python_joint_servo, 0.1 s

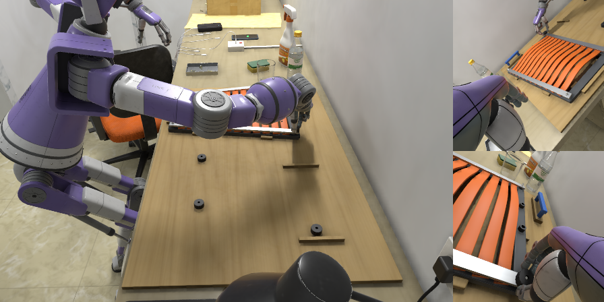R joints 106 36 -76 58 98 -55 -37, 672 -187 825, 0 1 -100, 63 78 0, 23, tips 15 28 125, 24 66 125, 7 66 125, -10 40 66. L joints 98 127 -62 135 123 -53 -30, 297 362 984, 0 1 -100, -83 56 0, 96, tips 15 12 123, 21 -106 124, 4 -106 125, -13 -107 122. Torso joints 349. Base. Camera 167 -1054 1479, 23 76 -61, 95 -31 -3
right.servo_j([1.843, 0.633, -1.326, 1.018, 1.719, -0.967, -0.653])
right.gripper.move(0.023)
right.move_thumb(0.015, 0.028, 0.125)
right.move_index(0.024, 0.066, 0.125)
right.move_middle(0.007, 0.066, 0.125)
right.move_ring(-0.010, 0.040, 0.066)
left.servo_j([1.711, 2.223, -1.085, 2.355, 2.152, -0.919, -0.529])
left.gripper.move(0.096)
left.move_thumb(0.015, 0.012, 0.123)
left.move_index(0.021, -0.106, 0.124)
left.move_middle(0.004, -0.106, 0.125)
left.move_ring(-0.013, -0.107, 0.122)
torso.move(0.349)
base.move(0.000, 0.000, 0.000)

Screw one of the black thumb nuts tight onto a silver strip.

right.servo_j([1.843, 0.635, -1.326, 1.019, 1.718, -0.967, -0.653])
right.gripper.move(0.006)
right.move_thumb(0.015, 0.035, 0.123)
right.move_index(0.024, 0.063, 0.124)
right.move_middle(0.006, 0.063, 0.124)
